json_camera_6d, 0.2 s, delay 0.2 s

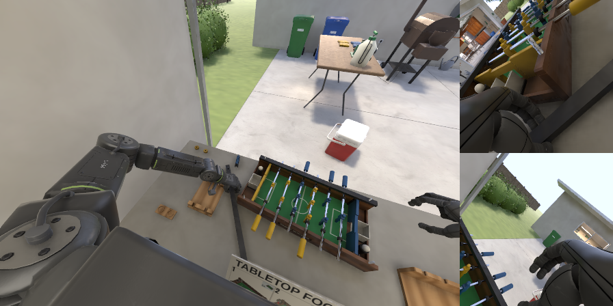R 473 152 379, 1 30 95, 2 -95 30, 38, tips 12 14 105, 20 64 105, 5 65 105, -8 34 56, -18 33 50. L 10 181 731, 0 66 75, -99 11 -10, 23, tips 13 -21 104, 20 -57 105, 5 -57 105, -8 -34 55, -18 -33 50. Base. Camera 682, 0 -66 -75
{"right": {"position": [0.473, 0.152, 0.379], "rotation": [-1.000, -0.015, 0.013, 0.018, -0.953, 0.303], "gripper": 0.038, "thumb": [0.012, 0.014, 0.105], "index": [0.020, 0.064, 0.105], "middle": [0.005, 0.065, 0.105], "ring": [-0.008, 0.034, 0.056], "little": [-0.018, 0.033, 0.050]}, "left": {"position": [0.010, 0.181, 0.731], "rotation": [0.147, 0.740, -0.656, -0.989, 0.109, -0.098], "gripper": 0.023, "thumb": [0.013, -0.021, 0.104], "index": [0.020, -0.057, 0.105], "middle": [0.005, -0.057, 0.105], "ring": [-0.008, -0.034, 0.055], "little": [-0.018, -0.033, 0.050]}, "base": [0.000, 0.000, 0.000]}

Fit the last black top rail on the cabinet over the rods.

{"right": {"position": [0.473, 0.152, 0.379], "rotation": [-1.000, -0.015, 0.013, 0.018, -0.953, 0.303], "gripper": 0.037, "thumb": [0.012, 0.014, 0.105], "index": [0.020, 0.064, 0.105], "middle": [0.005, 0.064, 0.105], "ring": [-0.008, 0.034, 0.055], "little": [-0.017, 0.033, 0.050]}, "left": {"position": [0.010, 0.180, 0.730], "rotation": [0.147, 0.740, -0.656, -0.989, 0.109, -0.098], "gripper": 0.005, "thumb": [0.013, -0.027, 0.104], "index": [0.020, -0.053, 0.105], "middle": [0.006, -0.052, 0.105], "ring": [-0.008, -0.034, 0.056], "little": [-0.017, -0.032, 0.050]}, "base": [0.000, 0.000, 0.000]}
